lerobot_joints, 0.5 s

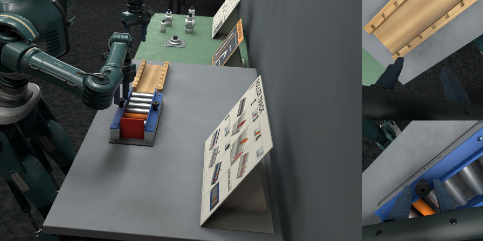R joints 75 18 -82 113 -102 98 119, 344 -11 85, -1 0 -100, 44 90 -1, 39. L joints 86 94 -81 123 93 -94 -20, 322 411 152, 0 0 -100, -76 -65 0, 66. Torso joints 407. Base. Camera 650 -1512 858, -5 87 -49, 99 9 5
{"right_j1.pos": 74.6, "right_j2.pos": 18.4, "right_j3.pos": -82.1, "right_j4.pos": 113.0, "right_j5.pos": -101.9, "right_j6.pos": 98.5, "right_j7.pos": 118.9, "right_grip.pos": 35, "left_j1.pos": 86.1, "left_j2.pos": 93.6, "left_j3.pos": -80.6, "left_j4.pos": 122.6, "left_j5.pos": 93.4, "left_j6.pos": -94.4, "left_j7.pos": -20.2, "left_grip.pos": 60, "t1.pos": 406.7, "forward.pos": 0.0, "left.pos": 0.0, "turn_left.pos": 0.0}

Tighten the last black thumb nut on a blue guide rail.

{"right_j1.pos": 76.7, "right_j2.pos": 18.4, "right_j3.pos": -84.1, "right_j4.pos": 112.8, "right_j5.pos": -100.5, "right_j6.pos": 96.7, "right_j7.pos": 83.4, "right_grip.pos": 35, "left_j1.pos": 86.1, "left_j2.pos": 93.6, "left_j3.pos": -80.6, "left_j4.pos": 122.6, "left_j5.pos": 93.4, "left_j6.pos": -94.4, "left_j7.pos": -20.2, "left_grip.pos": 60, "t1.pos": 406.7, "forward.pos": 0.0, "left.pos": -0.1, "turn_left.pos": 0.0}
